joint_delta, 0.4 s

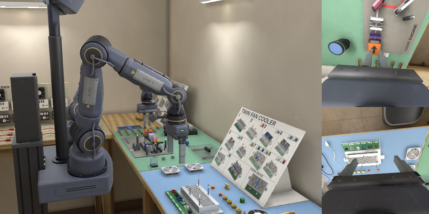R joints -14 6 -35 108 -18 61 -13, 360 -369 161, 0 0 -100, 0 100 0, 110. L joints 11 27 -9 95 -18 53 82, 459 368 79, 0 -1 -100, -100 0 0, 18. Torso joints 470. Base. Camera -68 -1518 605, 30 93 -21, 95 -31 0

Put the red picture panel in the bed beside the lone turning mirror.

R500500500499500501500500 L643567515308536578334500 B500500500
